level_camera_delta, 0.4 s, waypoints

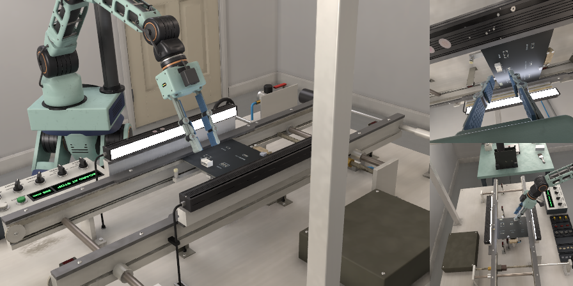R -48 541 1191, 33 85 -40, 77 0 64, 40. Camera 732, -2 42 91, 100 4 0

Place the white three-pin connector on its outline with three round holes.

R503536494498500498500
